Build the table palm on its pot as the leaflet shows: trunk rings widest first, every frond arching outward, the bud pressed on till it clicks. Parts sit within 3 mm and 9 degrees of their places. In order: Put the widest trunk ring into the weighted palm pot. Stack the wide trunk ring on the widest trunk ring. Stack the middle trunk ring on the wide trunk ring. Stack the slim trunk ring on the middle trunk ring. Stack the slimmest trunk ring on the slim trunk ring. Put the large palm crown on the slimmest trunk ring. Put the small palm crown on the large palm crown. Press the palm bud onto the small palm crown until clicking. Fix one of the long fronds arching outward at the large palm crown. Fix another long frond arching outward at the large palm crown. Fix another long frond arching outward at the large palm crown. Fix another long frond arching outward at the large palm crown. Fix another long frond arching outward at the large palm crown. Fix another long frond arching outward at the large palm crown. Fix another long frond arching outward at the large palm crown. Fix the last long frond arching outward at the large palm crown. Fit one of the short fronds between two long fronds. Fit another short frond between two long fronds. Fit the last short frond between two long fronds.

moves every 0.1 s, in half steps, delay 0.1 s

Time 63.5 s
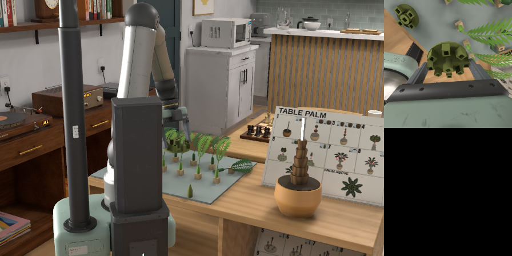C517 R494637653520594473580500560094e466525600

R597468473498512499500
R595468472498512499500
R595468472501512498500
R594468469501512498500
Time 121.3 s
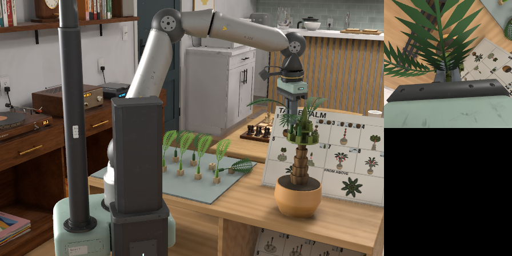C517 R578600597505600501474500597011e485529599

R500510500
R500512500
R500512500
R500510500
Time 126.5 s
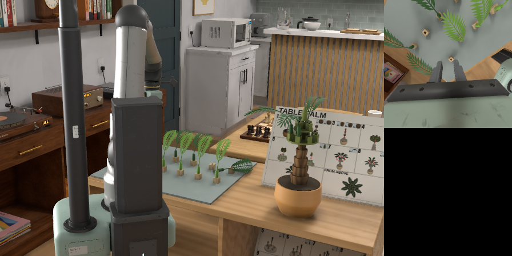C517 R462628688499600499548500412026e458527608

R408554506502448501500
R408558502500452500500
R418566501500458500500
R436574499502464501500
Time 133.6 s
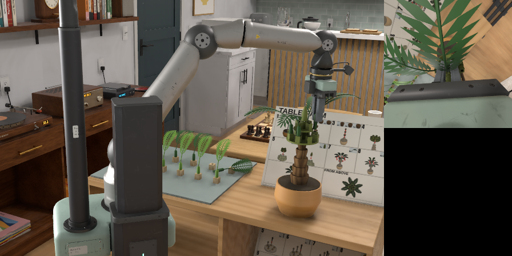C517 R599599602500600501526501403011e509540597

R501510498
R500510500
R500510500
R500512500
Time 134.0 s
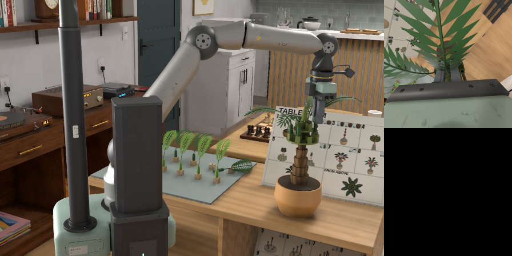C517 R599601602499600500522500403011e509540597

R500512500
R500510500
R500510500
R500510500
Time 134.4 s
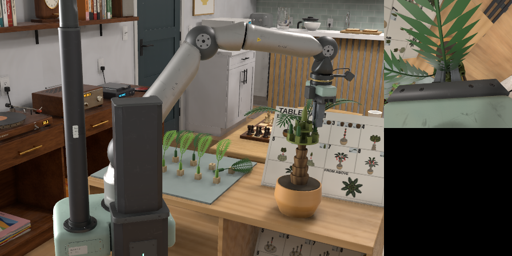C517 R599603602499600500522500403011e510540597

R500510500
R500510500
hold
hold
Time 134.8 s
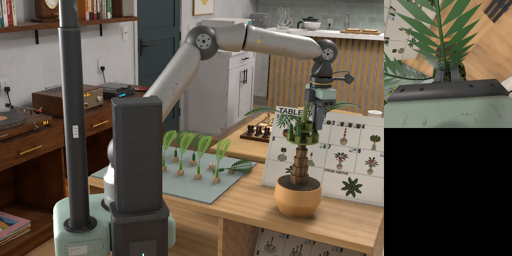C517 R599606602499600500522500403011e510540597

R500500500
hold
R500500500500500500514
R500500500500500500506
hold
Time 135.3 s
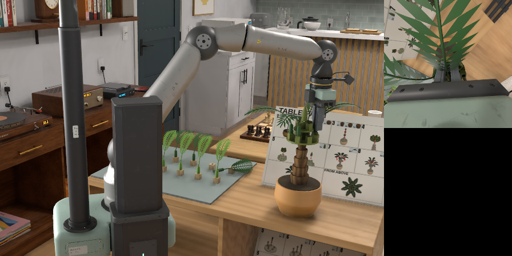C517 R599606602499600500522500403019e510540597

hold
R500498500
R500482500
R500462500
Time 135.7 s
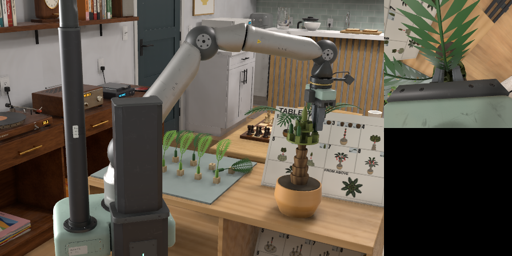C517 R599606602499600500522500403017e510540597

R496448503
R491442509
R476442523
R458448539
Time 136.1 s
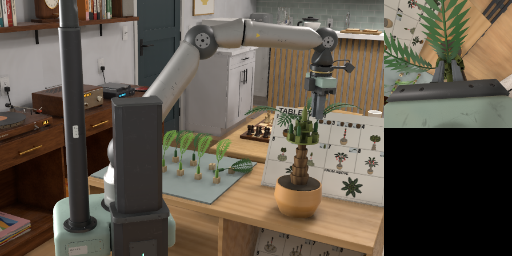C517 R599595603500600500522500403017e509540597

R442464555
R431482567500498500500
R427498572500494500500
R425510571500492500500
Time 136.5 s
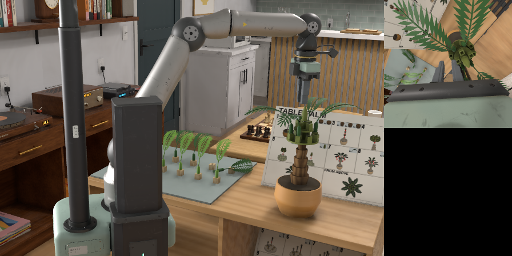C517 R587587614500600500523500403017e498534598

R425518571500488500500
R423522570500486500509
R424524568500484500500
R425526566499482502500
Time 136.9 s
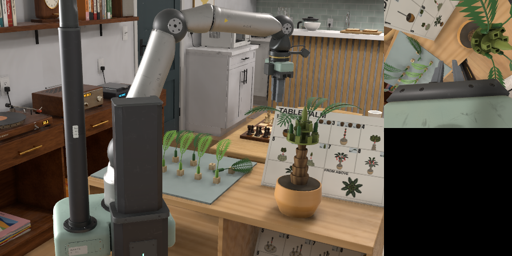C517 R570591630500600500531500405026e485529598

R424528568499482502500
R425530566500482500500
R424532563502480501500
R424532563501478503500
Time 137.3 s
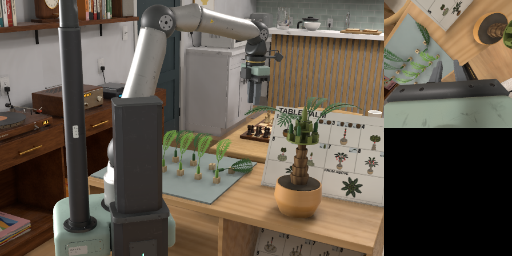C517 R553597645500600499544499410026e477526597

R424534563499478502500
R424534563500478500500
R423534561500478500500
R423534561500478500500
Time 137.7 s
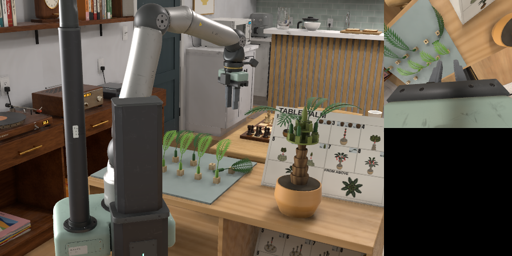C517 R536604659500600499559500419026e473526599

R423536562500480500500
R423536561502480501500
R422538560501480503500
R422538560500480500500
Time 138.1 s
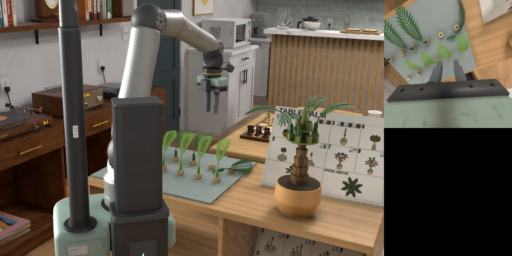C517 R519612673500600499571500430026e470526602

R423538561500480500500e500510530
R423538558500480500500
R425538557500484500500
R420538559500484500500
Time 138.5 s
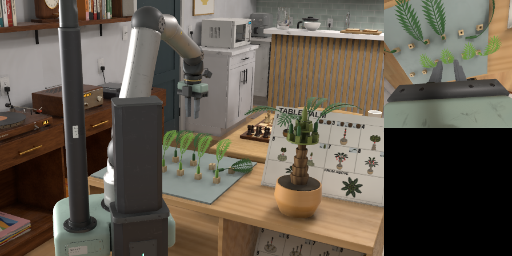C517 R502621686500600499581499441026e470528609

R423540558502486501500
R424542556502488501500
R424542556500490500500
R423542558500494500500
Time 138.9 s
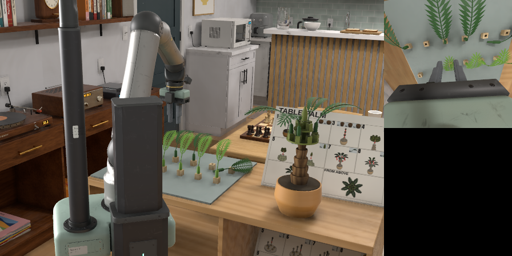C517 R485630699500600499587500450026e467533620

R424542556
R425544555
R425548555
R427552554
